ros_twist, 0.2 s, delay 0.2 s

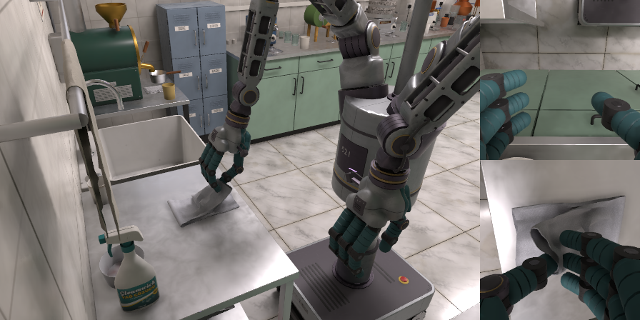R 660 -148 956, 33 0 -94, 94 1 33, 0, tips 0 -15 230, 37 12 233, 0 14 234, -37 13 234. L 447 403 1007, 0 0 -100, -100 0 0, 95, tips 0 63 232, 37 -61 234, 0 -60 235, -37 -60 235. Camera 1034 856 1695, -36 -78 -52, -91 42 0

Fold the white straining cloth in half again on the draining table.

right_twist: {linear: {x: -0.025, y: -0.023, z: 0.001}, angular: {x: -0.04, y: -0.41, z: -0.01}}
right_gripper: {position: 0.000}
right_thumb: {thumb_x: 0.000, thumb_y: 0.000, thumb_z: 0.000}
right_index: {index_x: 0.000, index_y: 0.000, index_z: 0.000}
right_middle: {middle_x: 0.000, middle_y: 0.000, middle_z: 0.000}
right_ring: {ring_x: 0.000, ring_y: 0.000, ring_z: 0.000}
left_twist: {linear: {x: -0.002, y: 0.000, z: 0.001}, angular: {x: 0.00, y: 0.00, z: 0.00}}
left_gripper: {position: 0.096}
left_thumb: {thumb_x: 0.000, thumb_y: 0.000, thumb_z: 0.000}
left_index: {index_x: 0.000, index_y: 0.000, index_z: 0.000}
left_middle: {middle_x: 0.000, middle_y: 0.000, middle_z: 0.000}
left_ring: {ring_x: 0.000, ring_y: 0.000, ring_z: 0.000}
